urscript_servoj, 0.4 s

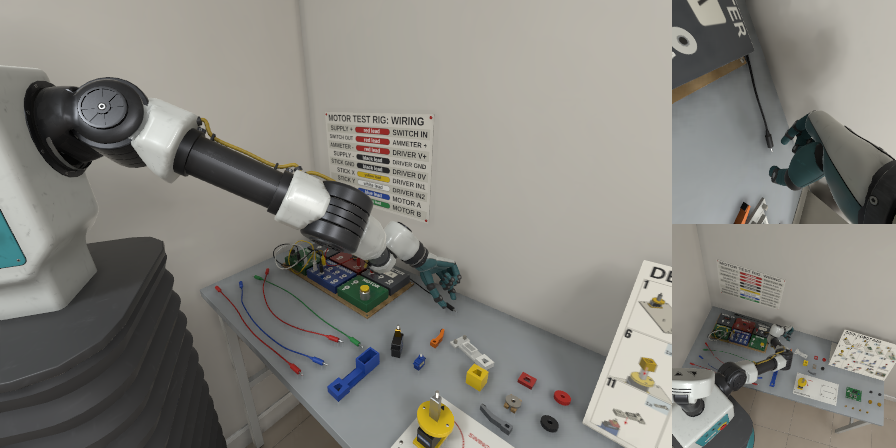R joints -31 59 64 17 -50 54, 103 -777 41, -56 -24 -79, 54 -83 -13, 24, tips 15 19 124, 15 73 125, 6 44 74, -10 40 66, -21 39 59. Torso joints 452. Base. Camera -518 -383 580, 90 -17 -41, -21 -97 -7
servoj([-0.5347, 1.0332, 1.1218, 0.2891, -0.8772, 0.9371])
rq_move(192)
set_thumb([0.015, 0.019, 0.124])
set_index([0.015, 0.073, 0.125])
set_middle([0.006, 0.044, 0.074])
set_ring([-0.010, 0.040, 0.066])
set_little([-0.021, 0.039, 0.059])
set_torso([0.452])
set_base([0.000, 0.000, 0.0000])

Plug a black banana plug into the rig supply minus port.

servoj([-0.2472, 0.9095, 0.9218, 0.1037, -1.0071, 0.9411])
rq_move(212)
set_thumb([0.015, 0.023, 0.124])
set_index([0.015, 0.069, 0.125])
set_middle([0.006, 0.043, 0.074])
set_ring([-0.010, 0.040, 0.067])
set_little([-0.021, 0.040, 0.059])
set_base([0.000, 0.000, 0.0001])
